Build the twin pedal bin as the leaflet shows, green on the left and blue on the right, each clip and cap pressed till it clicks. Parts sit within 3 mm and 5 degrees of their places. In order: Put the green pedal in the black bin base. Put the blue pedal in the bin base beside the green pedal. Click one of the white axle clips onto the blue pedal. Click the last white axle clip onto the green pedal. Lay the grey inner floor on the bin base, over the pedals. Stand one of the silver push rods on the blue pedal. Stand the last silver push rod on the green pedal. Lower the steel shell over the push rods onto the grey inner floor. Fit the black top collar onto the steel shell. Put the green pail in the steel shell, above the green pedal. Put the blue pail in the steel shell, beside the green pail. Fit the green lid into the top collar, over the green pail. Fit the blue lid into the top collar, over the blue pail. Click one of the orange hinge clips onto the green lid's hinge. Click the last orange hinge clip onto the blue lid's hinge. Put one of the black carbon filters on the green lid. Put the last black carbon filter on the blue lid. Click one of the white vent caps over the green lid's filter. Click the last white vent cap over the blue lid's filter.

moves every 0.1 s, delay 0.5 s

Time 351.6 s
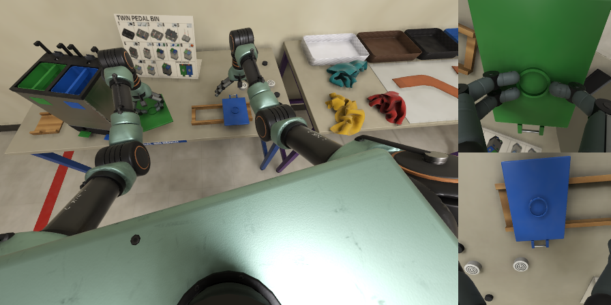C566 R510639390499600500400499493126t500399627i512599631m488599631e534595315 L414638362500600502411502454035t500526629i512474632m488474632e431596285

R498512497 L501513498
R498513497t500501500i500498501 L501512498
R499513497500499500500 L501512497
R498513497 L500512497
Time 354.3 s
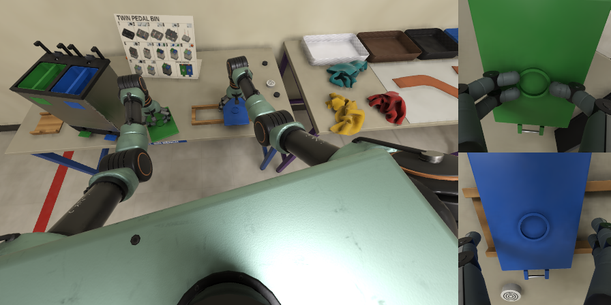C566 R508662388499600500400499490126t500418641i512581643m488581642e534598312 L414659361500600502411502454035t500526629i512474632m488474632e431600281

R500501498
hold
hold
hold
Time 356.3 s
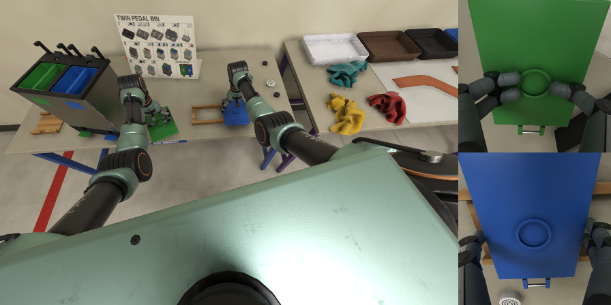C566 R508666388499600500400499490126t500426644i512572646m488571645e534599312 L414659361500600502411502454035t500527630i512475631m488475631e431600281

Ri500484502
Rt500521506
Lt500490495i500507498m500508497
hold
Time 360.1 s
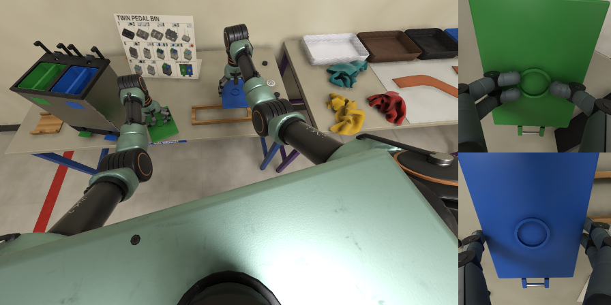C566 R507637392501600500400501492126t500424645i512569646m488568646e531592316 L414659360500600502411502454035t500527630i512475631m488475631e431600281

B500500494
B500500492
B500500489
B500500487
B500500485
B500500484
B500500481
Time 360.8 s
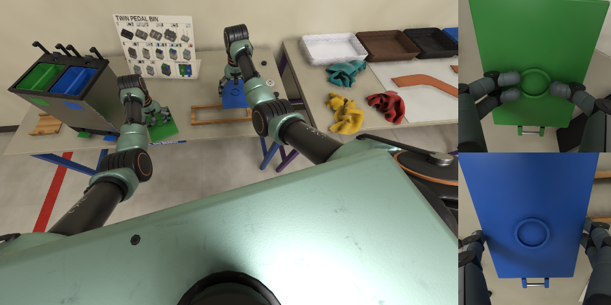C566 R507637392501600500400501492126t500424645i512569646m488568646e532592316 L414660360501600502411502454035t500527630i512475631m488475631e432600281

B500500479
B500500479
B500500478
B500500477
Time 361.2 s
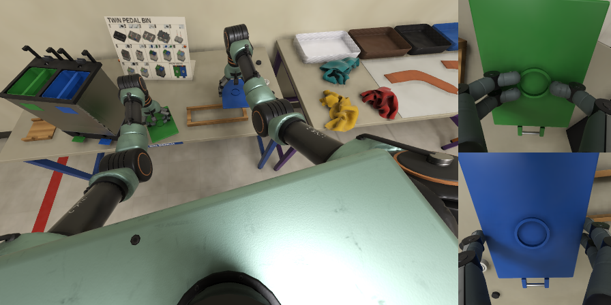C566 R507637392501600500400501492126t500424645i512569646m488568646e532592316 L414659360500600502411502454035t500527630i512475631m488475631e432600282

B500500475
B500500475
B500500475
B500500476
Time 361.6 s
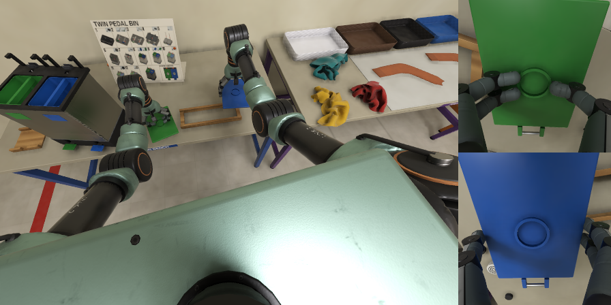C566 R507637392501600500400501492126t500424645i512569646m488568646e531592316 L414659360500600502411501454035t500527630i512475631m488475631e431600281

B500500475
B500500476
B500500477
B500500479
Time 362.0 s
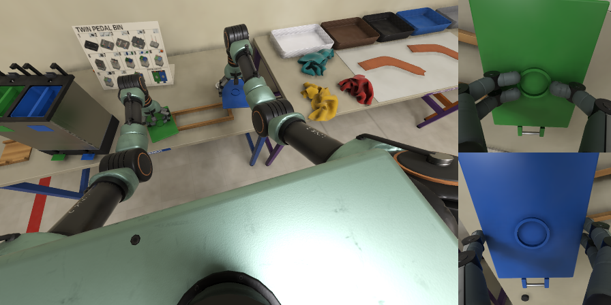C566 R507637392501600500400501492126t500424645i512569646m488568646e532592316 L414659360500600502411502454035t500527630i512475631m488475631e432600281

B500500480
B500500481
Lt500490494m500507498 B500500482
B500500485
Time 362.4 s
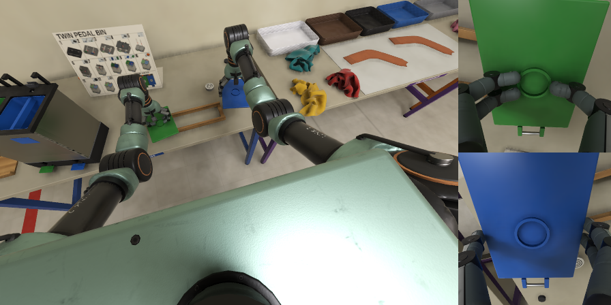C566 R507637392501600500400501492126t500424645i512569646m488568646e531592316 L414659360500600502411501454035t500527630i512475631m488475631e431600281

B500500487
B500500489
B500500491
B500500494
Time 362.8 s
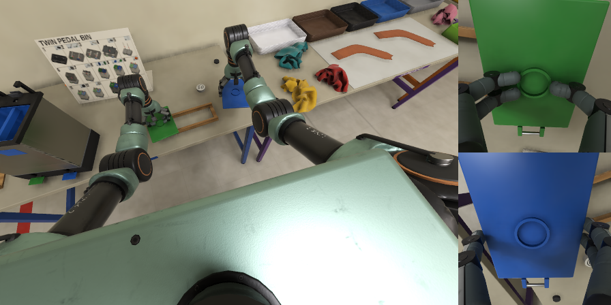C566 R507637392501600500400501492126t500424645i512569646m488568646e532592316 L414659360500600502411501454035t500527630i512475631m488475631e432600282

B500500497
hold
hold
L500502498
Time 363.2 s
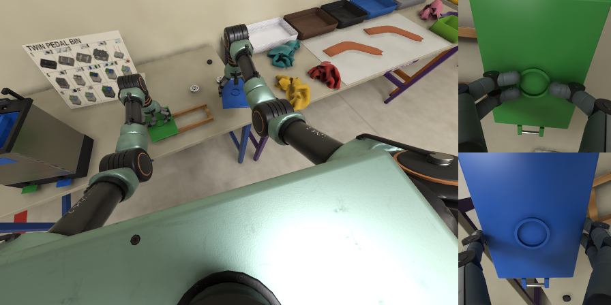C566 R507637392501600500400501492126t500424645i512569646m488568646e531592316 L414659360500600502411501454035t500526629i512474632m488474632e431600281

L501506498
L501508498
L501507498
L500506498
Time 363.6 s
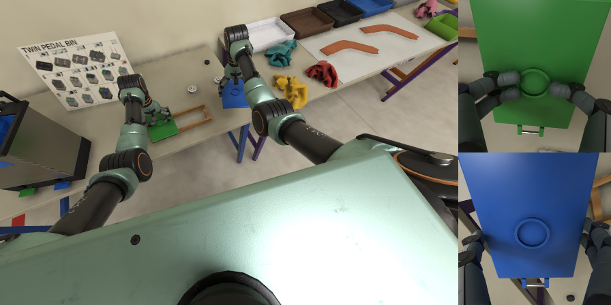C566 R507637392501600500400501492126t500424645i512569646m488568646e531592316 L414659360500600502411501454035t500526629i512474632m488474632e431600281

L500504499
Lt500491496i500509496m500509496
hold
hold
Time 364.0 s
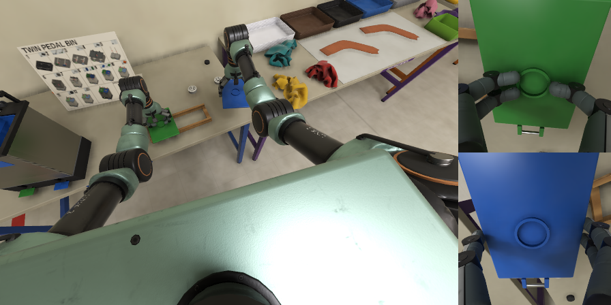C566 R507637392501600500400501492126t500424645i512569646m488568646e531592316 L414662360500600502411501454035t500526629i512474632m488474632e431600281

L500498498
hold
L500499498
L501501499
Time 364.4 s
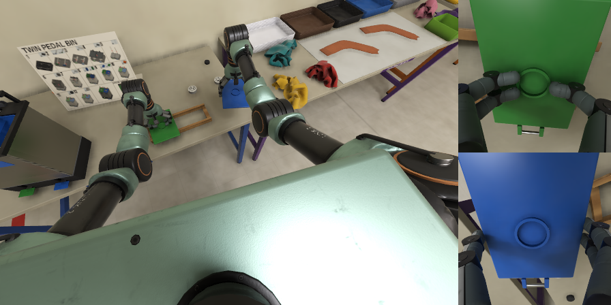C566 R507637392501600500400501492126t500424645i512569646m488568646e531592316 L414664360500600502411501454035t500526629i512474632m488474632e431600281

L501502499
L501501499
L500500499
L500501498
L500501498
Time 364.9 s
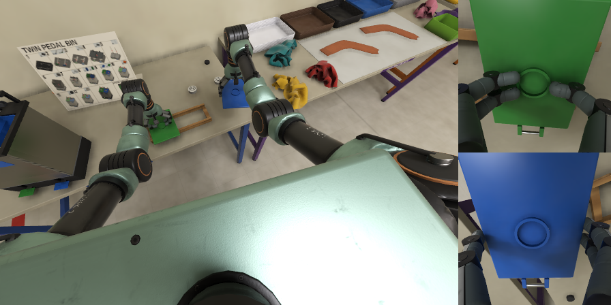C566 R507637392501600500400501492126t500424645i512569646m488568646e531592316 L414665360501600502411501454035t500526629i512475632m488474632e431600281

L500502498
hold
L500498498
hold
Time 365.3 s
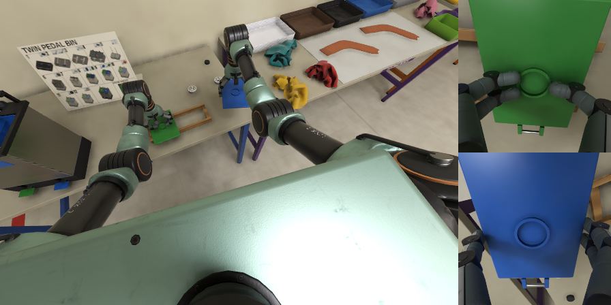C566 R507637392501600500400501492126t500424645i512569646m488568646e531592316 L414666361501600502411502454035t500527630i512475632m488475632e431600281

hold
hold
hold
hold
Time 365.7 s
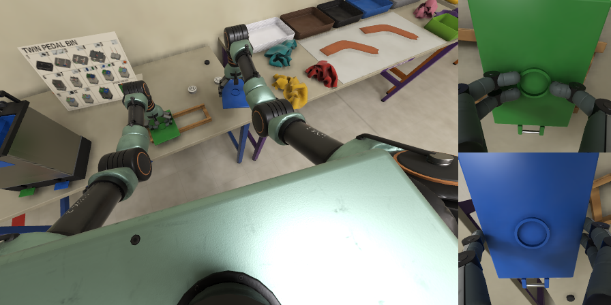C566 R507637392501600500400501492126t500424645i512569646m488568646e531592317 L414666361501600503411502454035t500527630i512475631m488475631e431600282

L501499499t500494497i500505498m500505498
Lt500499500i500501500m500501500
Lt500501500i500499500m500499500
Lt500503500i500497500m500497500
Lt500504500i500495500m500495500
Lt500506500i500493500m500494500
Lt500504500i500495500
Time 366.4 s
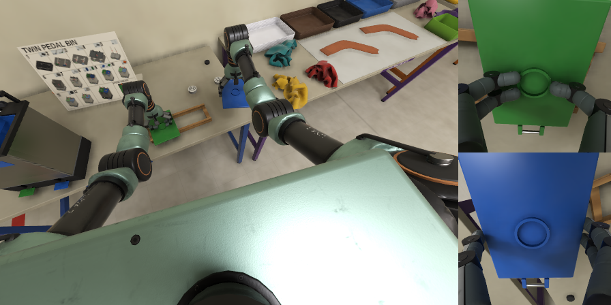C566 R507637392501600500400501492126t500424645i512569646m488568646e531592316 L414666360501600502411502454035t500527630i512475631m488475631e431600281

hold
Li500499499
Li500500499m500500499
hold
Lt500499500
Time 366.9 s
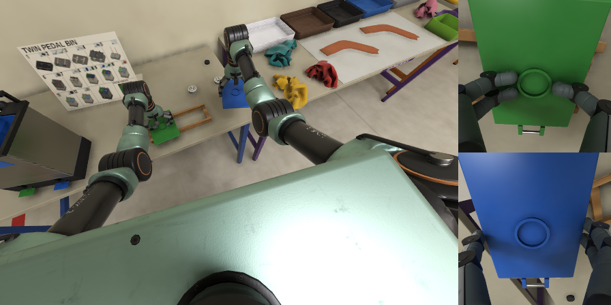C566 R507637392501600500400501492126t500424645i512569646m488568646e531592316 L414666360500600502411501454043t500531630i512471631m488471631e431600281

hold
L500496498
L500492499
L501488499
L501486499
L501487499
L500492499
hold
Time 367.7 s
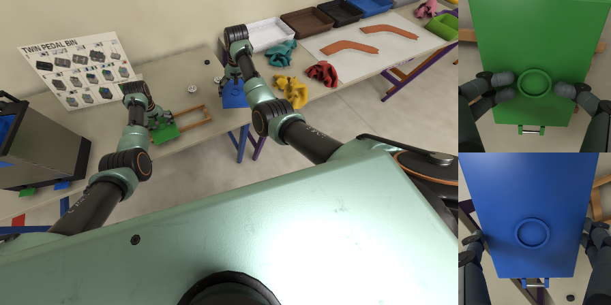C566 R507637392501600500400501492126t500424645i512569646m488568646e531592316 L414666360500600502411502454047t500533630i512468630m488469630e431600281

hold
hold
Lt500502500i500498501m500498501
Lt500515506i500485508m500485508
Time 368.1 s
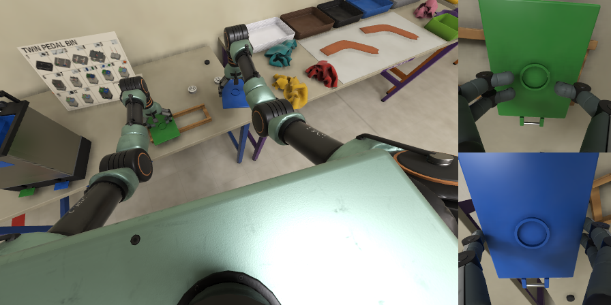C566 R507637392501600500400501492126t500424645i512569646m488568646e531592316 L414661361500600503411502454047t500533630i512468630m488469630e431600281

Lt500537508i500460510m500459510
Lt500556500i500444502m500444502
Lt500550491i500447489m500446489
Lt500531489
Lt500515491
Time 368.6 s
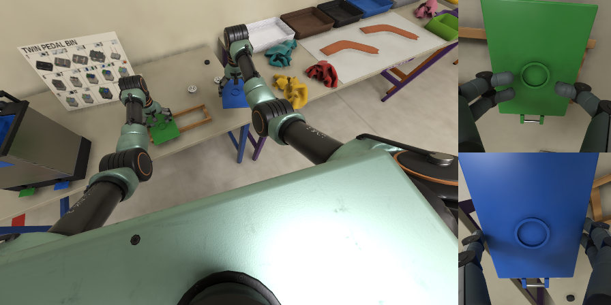C566 R507637392501600500400501492126t500424645i512569646m488568646e531592316 L414661361500600502411502454050t500534630i512467631m488467631e431600281

Li500495497
hold
Lt500494506i500509505m500508505
L500500499t500488510i500513508m500513508
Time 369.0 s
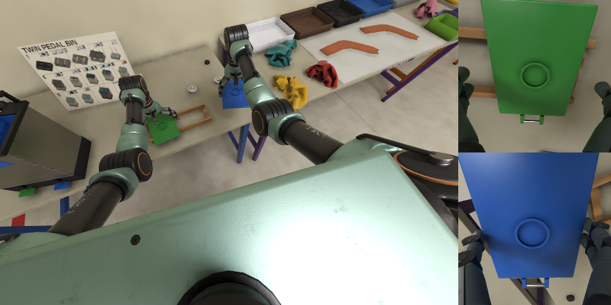C566 R507637392501600500400501492126t500424645i512569646m488568646e531592316 L414661361500600502411501454126t500595630i512403632m488402631e431600281

L500502499t500488510i500512508m500513508
L500503500499500500500t500487510i500511508m500512508
L499504500t500494505i500506504m500506504
L499504501499501500500t500495504i500507505m500505504
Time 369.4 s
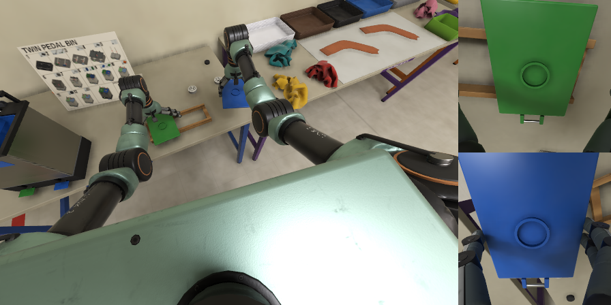C566 R507637392501600500400501492126t500424645i512569646m488568646e531592316 L414661361500600502411502454126t500601626i512398629m488398629e431600281

L499505500t500496502m500505503
L500505500499500500500t500495502i500504502m500502501
L500506499t500498501i500502501m500503502
L500504499
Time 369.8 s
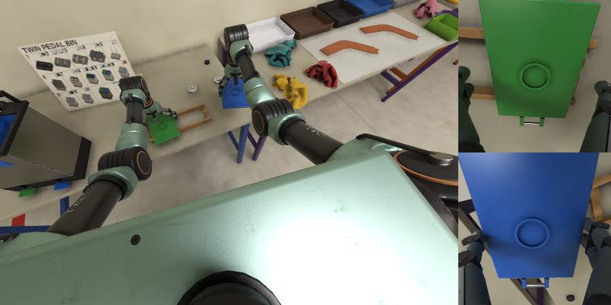C566 R507637392501600500400501492126t500424645i512569646m488568646e531592316 L414662361500600501411501454126t500586639i512415640m488414639e431598283

L500502499m500501501
L501502498
hold
hold
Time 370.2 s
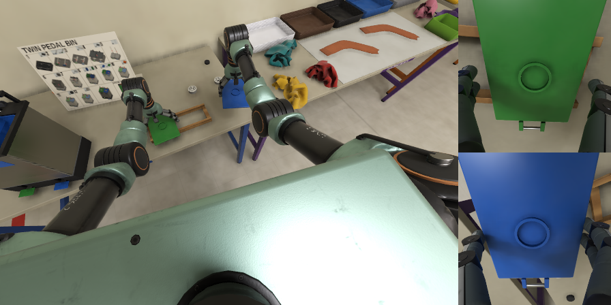C566 R507637392501600500400501492126t500424645i512569646m488568646e531592316 L414665362501600500411500454126t500581642i512419643m488418642e430596284

hold
L500499498
hold
hold
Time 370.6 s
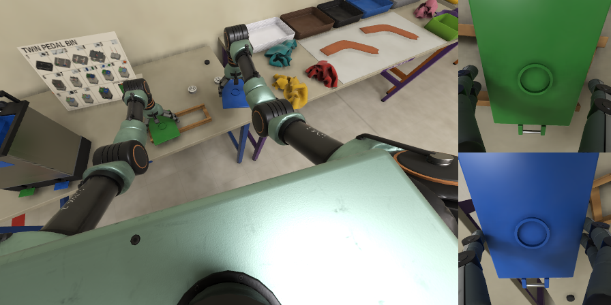C566 R507637392501600500400501492126t500424645i512569646m488568646e531592316 L414667362501600500411500454126t500582642i512419643m488419643e430595285

hold
Lt500493504i500508504m500507504
Lt500488504i500513504m500513504
Lt500489503i500513503m500513503
Lt500493501i500507501m500508501
Lt500500501i500504502m500503502
Lt500492504i500509504m500508504
Lt500484506i500514505m500514505
Lt500483505
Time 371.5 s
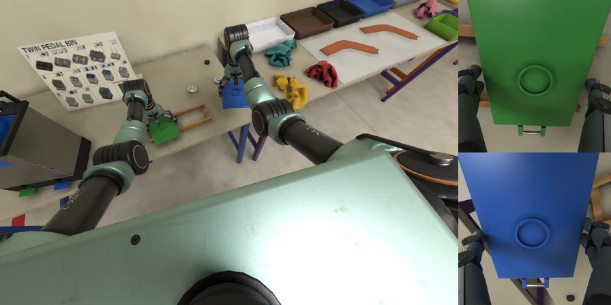C566 R507637392501600500400501492126t500424645i512569646m488568646e531592316 L414667362501600500411500454126t500576645i512426646m488425645e430595285

Lt500479506i500516502m500516502
hold
hold
Lt500481506m500515503
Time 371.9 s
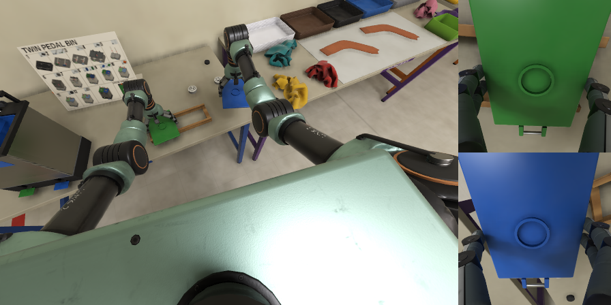C566 R507637392501600500400501492126t500424645i512569646m488568646e531592316 L414667362501600500411500454126t500576645i512429647m488429647e430595285

hold
Lt500479506
hold
L500498498
L500496498
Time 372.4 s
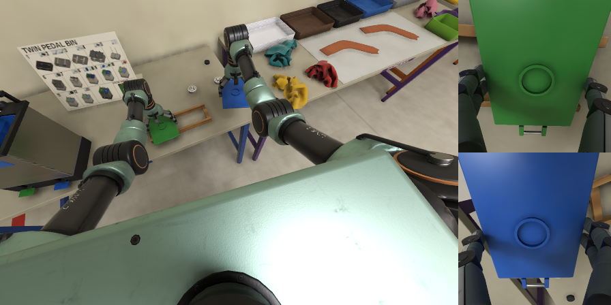C566 R507637392501600500400501492126t500424645i512569646m488568646e531592316 L414667362500600500411500454126t500575645i512431646m488431646e430595285

L500494498
L500492499
L500492499
L500494499
L500496498
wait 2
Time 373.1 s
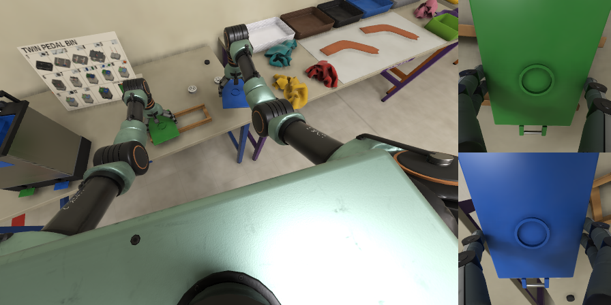C566 R507637392501600500400501492126t500424645i512569646m488568646e532592316 L414666362501600500411500454126t500575645i512431646m488431646e430596284

hold
L501493499
L501488499
L500480498
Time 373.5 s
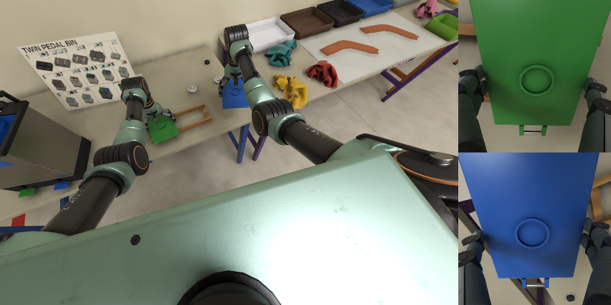C566 R507637392501600500400501492126t500424645i512569646m488568646e531592316 L413664362501600500411500454126t500575645i512431646m488431646e430596284

L500475497
L499472498
L498471500
L497469501499500500500
L497470501
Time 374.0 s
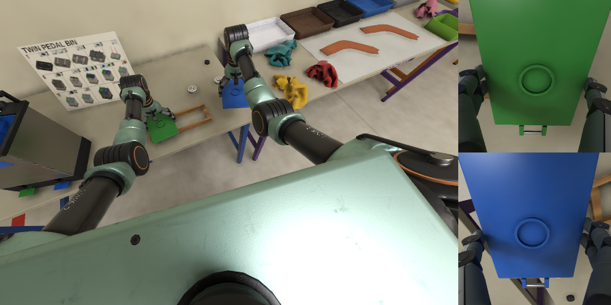C566 R507637392501600500400501492126t500424645i512569646m488568646e531592316 L414662362501600500411500454126t500575645i512431646m488431646e430596284

L498472501499500501500
L498478500
L499484500
L499489499
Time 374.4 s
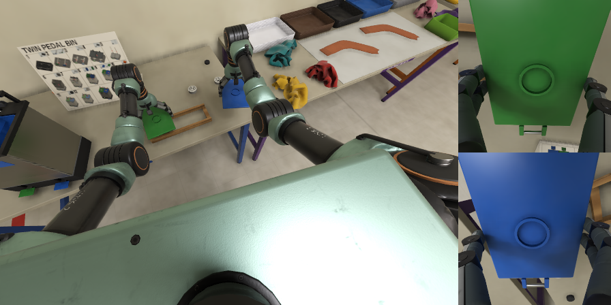C566 R507637392501600500400501492126t500424645i512569646m488568646e531592316 L413651362501600500411500454126t500575645i512431646m488431646e430596284

hold
L500496498
L500498498
hold
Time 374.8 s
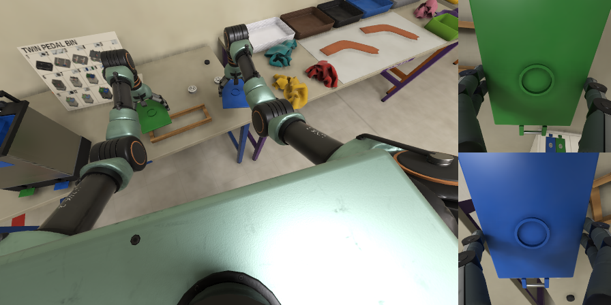C566 R507637392501600500400501492126t500424645i512569646m488568646e531592316 L412641363500600499411499454126t500575645i512431646m488431646e430593286

hold
R500496498 L501496499
R500491498e500490502 L501491499e500490502
R501485498e500483502 L501485498e500483502
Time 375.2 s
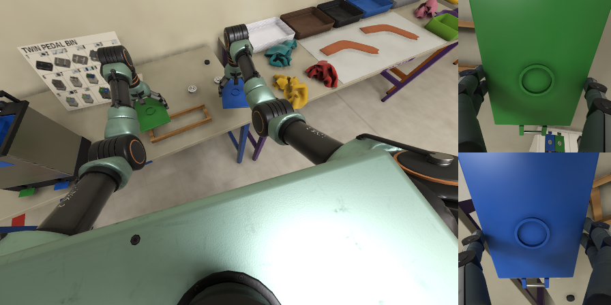C566 R507637392501600500400501492126t500424645i512569646m488568646e531592316 L411639363500600499411499454126t500575645i512431646m488431646e429592287

R501480498e500477502 L500480498e499478501
R501477498e500475502 L500477498e499475502
R500472499e499473503 L500472498e499474503
R500472499e499474503 L501472498e499474503
R501475498e500475502 L501475499e500475502
